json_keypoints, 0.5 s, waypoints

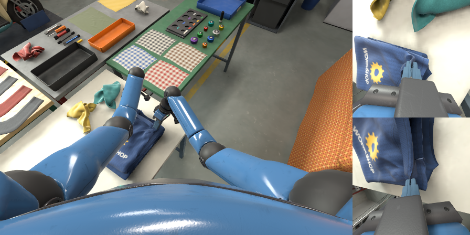R 460 104 890, -29 39 -87, 74 -48 -46, 3. L 582 275 890, -24 39 -89, 76 -49 -42, 5. Base. Head 0 62. Camera 95 0 1666, 47 0 -88, 0 -100 0
{"right": {"points": [494.2, 56.8, 995.0, 451.2, 109.2, 895.3, 468.2, 98.2, 884.8]}, "left": {"points": [610.8, 228.6, 997.1, 591.6, 269.1, 885.1, 572.6, 281.4, 895.5]}, "base": [0.0, 0.0, 0.000], "head": [0.000, 1.078]}

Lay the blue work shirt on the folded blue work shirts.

{"right": {"points": [502.1, 52.9, 981.3, 454.9, 105.4, 883.7, 470.5, 95.3, 873.1]}, "left": {"points": [616.7, 224.8, 983.7, 594.7, 266.7, 872.6, 574.5, 279.5, 884.7]}, "base": [0.1, -0.1, 0.000]}
